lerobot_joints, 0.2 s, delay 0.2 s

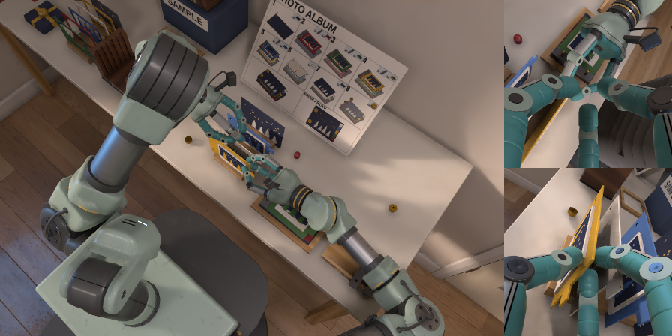R joints 67 34 -85 114 -82 21 -131, 416 101 905, 0 97 -26, 100 0 0, 13, tips 0 -14 147, 12 7 146, -12 7 146. L joints 146 -16 143 127 44 104 140, 408 139 1035, 17 -72 -67, -38 -67 63, 19, tips 0 18 147, 15 -9 147, -15 -9 147. Torso joints 279. Base. Camera 84 -161 1802, 33 26 -91, 65 -76 2
{"right_j1.pos": 66.7, "right_j2.pos": 33.8, "right_j3.pos": -85.4, "right_j4.pos": 114.2, "right_j5.pos": -82.4, "right_j6.pos": 21.3, "right_j7.pos": -131.2, "right_grip.pos": 9, "right_thumb_x.pos": 0.0, "right_thumb_y.pos": -14.2, "right_thumb_z.pos": 146.5, "right_index_x.pos": 12.3, "right_index_y.pos": 7.3, "right_index_z.pos": 146.3, "right_middle_x.pos": -12.3, "right_middle_y.pos": 7.4, "right_middle_z.pos": 146.4, "left_j1.pos": 145.5, "left_j2.pos": -16.3, "left_j3.pos": 142.9, "left_j4.pos": 127.2, "left_j5.pos": 44.1, "left_j6.pos": 103.6, "left_j7.pos": 139.7, "left_grip.pos": 14, "left_thumb_x.pos": 0.0, "left_thumb_y.pos": 17.7, "left_thumb_z.pos": 146.8, "left_index_x.pos": 15.4, "left_index_y.pos": -8.8, "left_index_z.pos": 146.6, "left_middle_x.pos": -15.3, "left_middle_y.pos": -8.7, "left_middle_z.pos": 146.7, "t1.pos": 278.9, "forward.pos": 0.0, "left.pos": 0.0, "turn_left.pos": 0.0}

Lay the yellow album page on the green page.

{"right_j1.pos": 66.7, "right_j2.pos": 33.8, "right_j3.pos": -85.4, "right_j4.pos": 114.2, "right_j5.pos": -82.4, "right_j6.pos": 21.3, "right_j7.pos": -131.2, "right_grip.pos": 2, "right_thumb_x.pos": 0.0, "right_thumb_y.pos": -9.2, "right_thumb_z.pos": 146.5, "right_index_x.pos": 8.3, "right_index_y.pos": 5.3, "right_index_z.pos": 146.3, "right_middle_x.pos": -8.3, "right_middle_y.pos": 4.4, "right_middle_z.pos": 146.4, "left_j1.pos": 145.5, "left_j2.pos": -16.3, "left_j3.pos": 142.9, "left_j4.pos": 127.2, "left_j5.pos": 44.1, "left_j6.pos": 103.6, "left_j7.pos": 139.7, "left_grip.pos": 14, "left_thumb_x.pos": 0.0, "left_thumb_y.pos": 17.8, "left_thumb_z.pos": 146.9, "left_index_x.pos": 15.6, "left_index_y.pos": -9.0, "left_index_z.pos": 146.8, "left_middle_x.pos": -15.6, "left_middle_y.pos": -9.0, "left_middle_z.pos": 146.8, "t1.pos": 278.9, "forward.pos": 0.0, "left.pos": 0.0, "turn_left.pos": 0.0}
